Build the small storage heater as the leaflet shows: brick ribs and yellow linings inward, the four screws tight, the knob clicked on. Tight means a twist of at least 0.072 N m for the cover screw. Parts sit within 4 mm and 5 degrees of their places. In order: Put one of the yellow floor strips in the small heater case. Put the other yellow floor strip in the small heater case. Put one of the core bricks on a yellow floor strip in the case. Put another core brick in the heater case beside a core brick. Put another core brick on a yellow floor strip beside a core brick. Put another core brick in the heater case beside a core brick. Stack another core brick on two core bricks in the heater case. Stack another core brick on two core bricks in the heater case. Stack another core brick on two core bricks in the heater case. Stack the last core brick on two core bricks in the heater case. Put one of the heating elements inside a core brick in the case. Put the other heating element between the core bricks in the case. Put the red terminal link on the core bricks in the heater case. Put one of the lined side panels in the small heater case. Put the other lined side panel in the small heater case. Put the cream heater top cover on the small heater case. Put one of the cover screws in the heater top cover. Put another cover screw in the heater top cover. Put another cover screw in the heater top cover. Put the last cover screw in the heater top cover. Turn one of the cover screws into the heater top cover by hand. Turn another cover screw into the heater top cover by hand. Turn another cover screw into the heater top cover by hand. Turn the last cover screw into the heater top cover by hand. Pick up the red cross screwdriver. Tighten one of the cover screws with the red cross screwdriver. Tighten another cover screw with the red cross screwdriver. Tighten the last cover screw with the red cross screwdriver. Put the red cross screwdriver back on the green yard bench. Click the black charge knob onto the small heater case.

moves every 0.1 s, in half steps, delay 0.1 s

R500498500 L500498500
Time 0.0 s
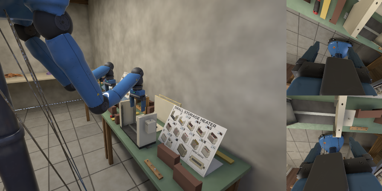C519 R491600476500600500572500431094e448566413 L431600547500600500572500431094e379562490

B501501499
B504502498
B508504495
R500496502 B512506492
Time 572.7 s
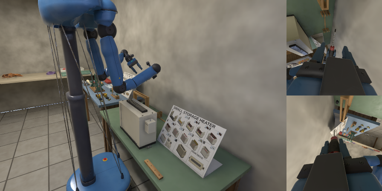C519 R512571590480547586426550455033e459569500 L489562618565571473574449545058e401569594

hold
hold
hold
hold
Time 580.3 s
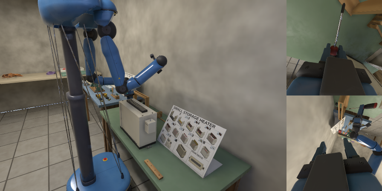C519 R519554559480547586426550455060e464568496 L467643601519598492583479448026e381570582

L409560495512540518500
L409556495510540519500
L409550495508540519500
L422540495505534515500
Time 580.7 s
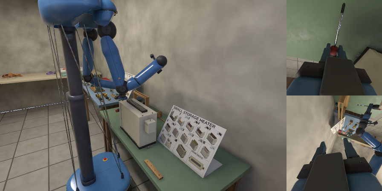C519 R519554559480547586426550455060e464568496 L446658600503600496564495424026e375569579

L444526495502524512500
L467512496502514508500
hold
hold
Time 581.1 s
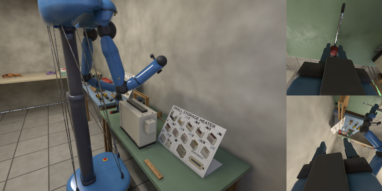C519 R519554559480547586426550455060e464568496 L436664599495600498551501414026e371568578

hold
L500494500
hold
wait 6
L500496502
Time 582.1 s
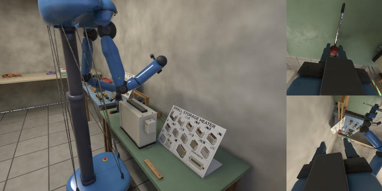C519 R519554559480547586426550455060e464568496 L436663599495600498551501414026e371568578

L500500502502500498500
L500516502
L500532500
L502538500
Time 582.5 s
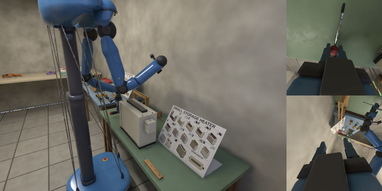C519 R519554559480547586426550455060e464568496 L436667600496600499551501414026e371568578

L502534500
L500524500
L500514500
L498504500
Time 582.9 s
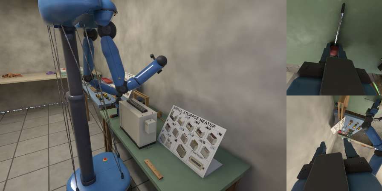C519 R519554559480548586426550455060e464568496 L436675600496600499551501414026e376569580

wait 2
L498500498
hold
R502494502500500498500 L498500498500500500515
R517490505497502494500 L498500498500500500511
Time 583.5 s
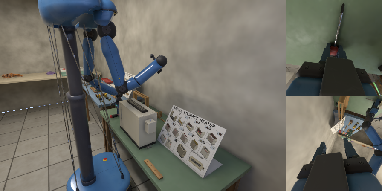C519 R519554559480547586426550455060e464568496 L436675600496600499551501414026e376569580

R534482510491506487500 L498496498
R560468517486510478500 L498476498
R582452523482514469500 L500452502
R588440524481518465500 L512434510500492500500
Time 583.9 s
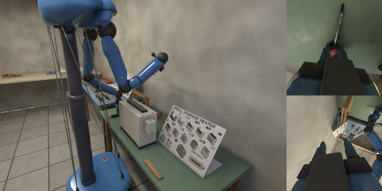C519 R527551561488554583430555454060e471566498 L436673600496600499551501414037e375569580

R584430525483520467500 L528426519500480500500
R580420523486520468500 L546432536500466500500
R575414520488520468500 L563438553502454500500
R569410517492520467500 L567438564502448500500
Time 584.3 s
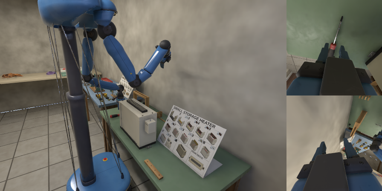C519 R546536566514565575439565456060e488559506 L442659604497600498563501423037e375569579

R562404517494522469500 L563436565502448500500
R554398514496522470500 L556434567502448500500
R545392512499522472500 L550430568502448500500
R538390509499522474500 L544428569502450500500
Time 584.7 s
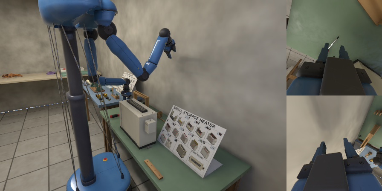C519 R560516570541562567449576461060e499549515 L456646618498600499589501454037e387570583

R534388506501522475500 L540430572502452500503
R527388501503522475500 L541434576502454500500
R520386498505522475500 L545438577502458500507
R516386497508522476500 L549442576502462500500
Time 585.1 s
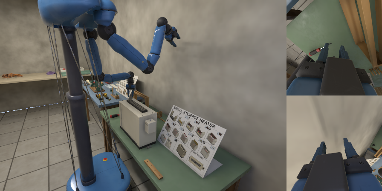C519 R567492571562552559458585469060e508537525 L465631634499600499599501490037e399569591

R509392494508520480500 L551446576500466500505
R505414493505516485500 L554450577500470500500
R501442494504510489500 L558452578502474500506
R499470496503506495500 L558448576502476500500
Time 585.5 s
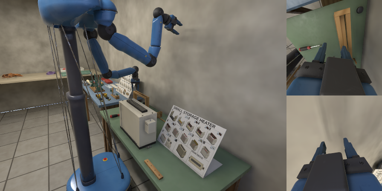C519 R570470570577539551468592479060e512526533 L477620652499600499599501517050e414564604

R500488498 L553444575502478500506
L549440576502478500500
L547436574502478498506
L540430572502478498500
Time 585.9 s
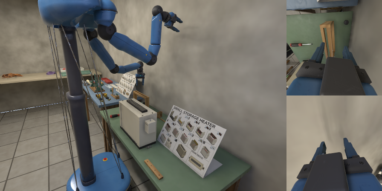C519 R570467569579536549469593481060e513524534 L489609669499600500594501534062e428554617

L533430567500480500500
L524442550500486500500
L515458534502490500500
L507476517502494500500
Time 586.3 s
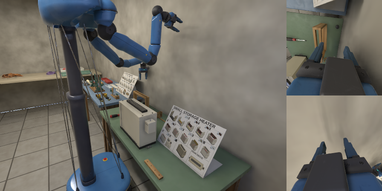C519 R570467569579536549469593481060e513524534 L497596683500600500588501547068e438541629

L503488504500498500506
hold
hold
hold
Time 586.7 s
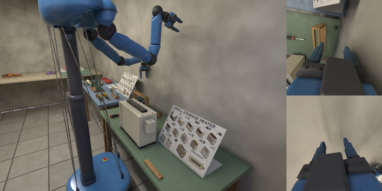C519 R570467569579536549469593481060e513524534 L498593685499600500587501550070e439538631

L498496500500500500497
hold
hold
hold
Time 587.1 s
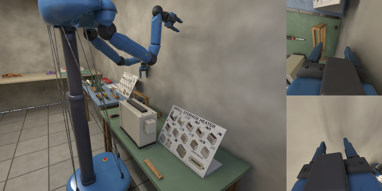C519 R570467569579536549469593481060e513524534 L498593685499600500587501550074e439538631

R500496498 L500498500
R500504498e500510500 L500504500e500510498
R500512500e500518500 L500512500e498520498
R500520500e500526500 L500520498e498528498
R500528500e500534500 L500528500e500536498
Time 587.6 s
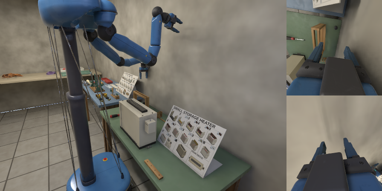C519 R570469569579536549469593481060e513526534 L498596685500600500587500550071e439540631

R500538500e500542500 L500538500e500542500
R500544500e498548498 L500544500e500544500
R498548500e493554497 L500548500e498544498
R498546500e495552497 L500546500e498544498
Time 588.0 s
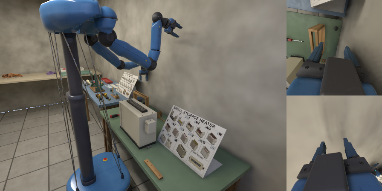C519 R570477569579536549469593481060e512535534 L498603685499600500587501550071e439549631

R500538500e498544500 L500538500e498544498
R500534498e500540500 L500534500e498544498
R500536498e500542500 L500536500e498544498
R500540500e498546498 L500542500e498544498
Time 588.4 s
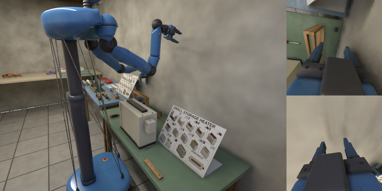C519 R570489569579536549469593481060e512546533 L498615685500600500587500550071e439559631

R500538500e498544500 L500538500e498544498
R498536500e500542500 L500536500e498544498
R498538500e500544500 L500538500e498544498
R500540500e498544500 L500540500e498544498
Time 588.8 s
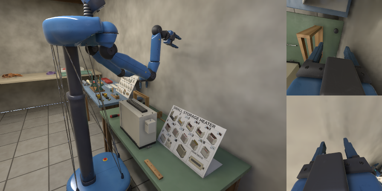C519 R570499569579536549469593481060e512555533 L498625685500600500587500550071e439568631

R500540498e500544498 L500538500e498544498
R500538498e500544498 L500538500e498544498
R500538500e500544500 L500538498e498544498
R500536500e500542500 L500538498e498544498
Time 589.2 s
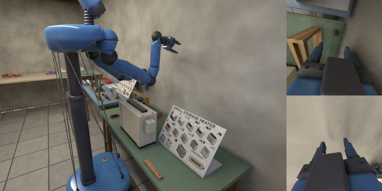C519 R570508569579536549469593481060e512565533 L498635685500600500587500550071e439578631

R498536500e500542500 L500536500e498544498
R498538498e500544500 L500538500e498544500
R500538500e500544500 L500538500e498544500
R500540500e498546498 L500540500e498544500
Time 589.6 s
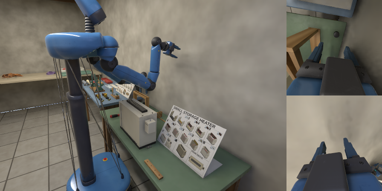C519 R570518569579536549469593481060e512575533 L498644685500600500587500550071e439588631

R500538500e500542500 L500536500e498544500
R500538498e500544500 L498538500e498544498
R498536498e500542500 L498538500e498544498
R498532500e500538502 L500534500e498542500
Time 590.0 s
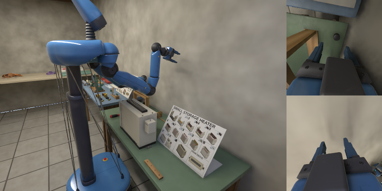C519 R570526569579536549469593481060e512585533 L498653685500600500587500550071e439597631

R500524500e505530503 L500524500e500542500
R500516500e502522502 L500514500e500530500
R500506500 L500506500
R498498498
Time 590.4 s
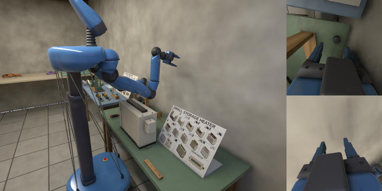C519 R570534569579536549469593481060e513591534 L498661685499600500587501550071e439606631

hold
hold
hold
hold
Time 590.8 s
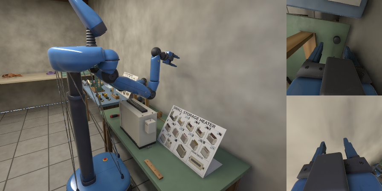C519 R570534569579536549469593481060e513592534 L498661685500600500587500550071e439606631

hold
hold
hold
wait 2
R500496500 L504514509500500498492
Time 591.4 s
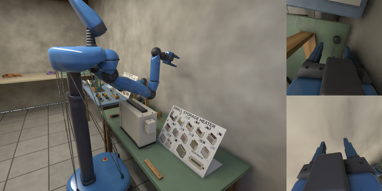C519 R570535569579536549469593481060e513592534 L498661685499600500587501550071e439606631

L505534517
L505548513
L501552506
L500536500
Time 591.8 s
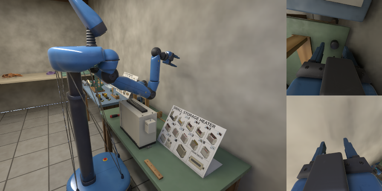C519 R570535569579536549469593481060e512592534 L499669687500600499587500550063e441603633

L500514500
L500502500
hold
hold
L500496500502500500460
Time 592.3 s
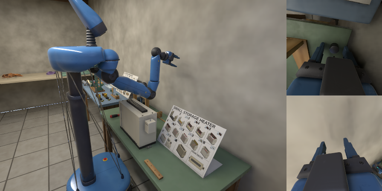C519 R570535569579536549469593481060e512592534 L499674688500600500587500550063e441602634

L500494500502500500460
L500494498500500500460
hold
L500496500500500500460
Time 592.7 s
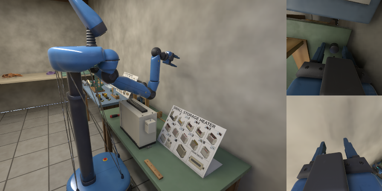C519 R570535569579536549469593481060e512592534 L499674688500600500587499550050e441602633

L500496500500500500465
hold
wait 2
L500488500
L500478500
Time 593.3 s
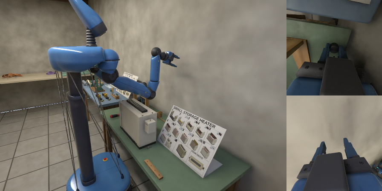C519 R570535569579536549469593481060e512592534 L499674688500600500587500550031e441602633

L498464498
L495454497
L493458495
L488470492
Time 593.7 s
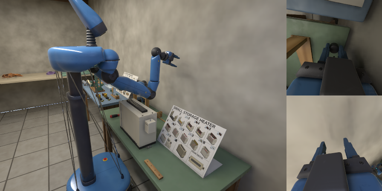C519 R570535569579536549469593481060e512592534 L498668687501600500587499550031e440604632

L491482494
hold
hold
hold
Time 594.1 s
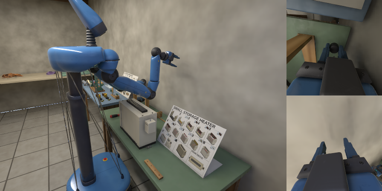C519 R570535569579536549469593481060e512592534 L497664686500600500587500550031e438606631

hold
R500490500 L500490500
R500482500e500488500 L500482500e500488500
R498474498e498480498 L500474500e500476500
R498466498e498472498 L498466500e500468500
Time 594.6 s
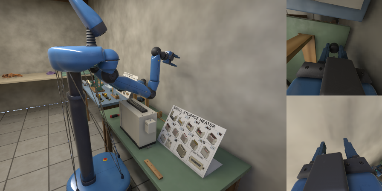C519 R570533569579536549469593481060e513590534 L497663686500600500587500550031e439605631

R498458498e500464500 L498458500e500464500
R500450500e502456502 L500450500e500462500
R500446500e505454503 L500446498e500462500
R500450500e502456502 L500450498e500462500
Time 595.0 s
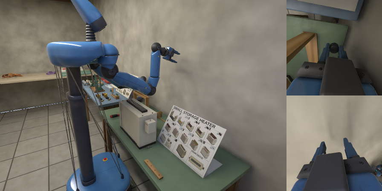C519 R570525569579536549469593481060e513582534 L497655687500600500587499550031e439597631

R500456498e500460500 L500456500e500460500
R498456498e500462500 L500456500e500460500
R498456500e500462500 L500456500e500462500
R500458500e498464500 L498458498e500462500
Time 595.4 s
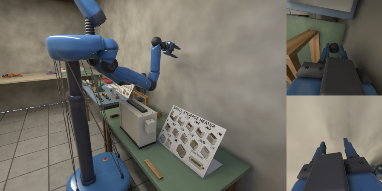C519 R570515569579536549469593481060e513573534 L497645686500600500587500550031e439589631

R500456500e498462498 L498456500e500460500
R500456498e498462498 L500456500e500458500
R498454498e500460500 L500454500e500458500
R500452500e500458500 L500452498e500460500
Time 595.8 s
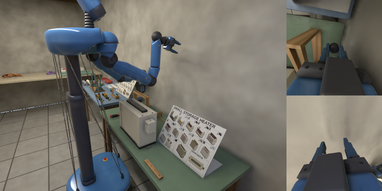C519 R570507569579536549469593481060e513564534 L497636686500600500587500550031e439580631

R500454500e500460500 L500454500e500460500
R500458500e498464500 L500460500e500460500
R498456500e498462500 L500456500e500460500
R498456500e498462500 L500456500e500460500
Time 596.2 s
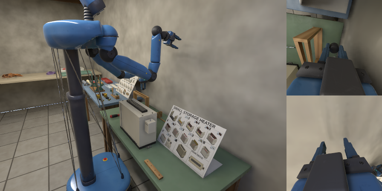C519 R570497569579536549469593481060e513555534 L497627686500600500587500550031e439571631

R500456498e500462500 L500456498e500462500
R500458498e500464498 L498456498e500462500
R500456498e498462498 L498456500e500460500
R500454500e500460500 L500454500e500458500
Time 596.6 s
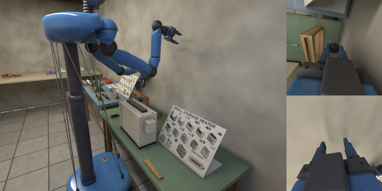C519 R570489569579536549469593481060e513546534 L497618686500600500587500550031e439562631

R498454500e500460500 L500454500e500460500
R498456500e500462500 L500456500e500460500
R500456500e500462500 L500458500e500460500
R500456500e500462500 L500456500e500460500
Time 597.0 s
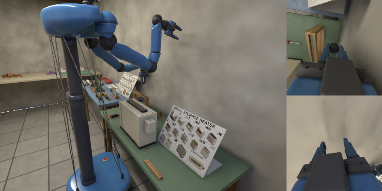C519 R570480569579536549469593481060e513537534 L497609686500600500587500550031e439553631

R500456498e500462500 L500456498e500462500
R500458498e498464498 L500456498e500462500
R498464498e495468497 L498462498e500460500
R498470500e493476497 L498472500e500464500
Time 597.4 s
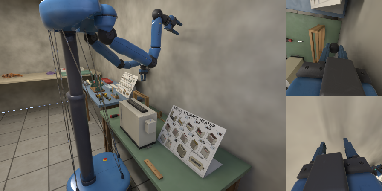C519 R570471569579536549469593481060e513528534 L497601686500600500587500550031e439544631

R500478500e498484498 L500480500e500478500
hold
hold
hold
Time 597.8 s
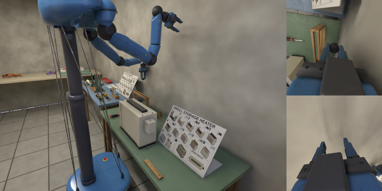C519 R570467569579536549469593481060e512525534 L497597686500600500587500550031e439539631

hold
hold
hold
B498498500
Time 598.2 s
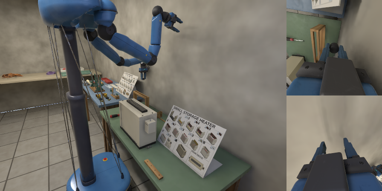C519 R570467569579536549469593481060e513525534 L497597686500600500587500550031e439539631

B494493500
B488487500
B483482500
B479477500
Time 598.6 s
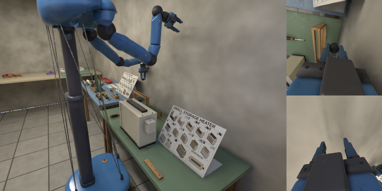C519 R569468566579537549469593480060e512524530 L496598682500600500587500550031e438539627

B476473500
B472469500
B469466500
B466464501
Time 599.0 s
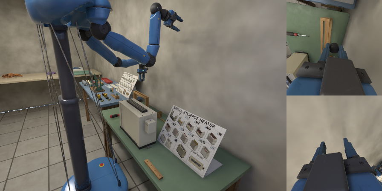C519 R566467547579536549469593481060e509524514 L493597664500600500587500550031e435539612

B464462501
B463460500
B463459500
B463459500
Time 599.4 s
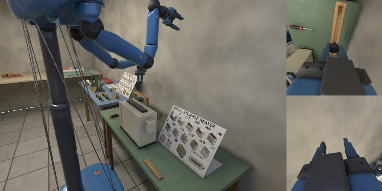C519 R561467525579536549469593481060e505524492 L488597641500600500587500550031e430539589

B463460500
R500496502 B465461500
B467463500
B469466500
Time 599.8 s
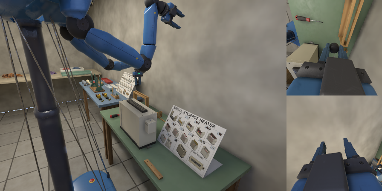C519 R557467500579536549469593481060e500524468 L484597617500600500587499550031e426539565

B472470500
L498496502 B476474500
B480478500
B485483500
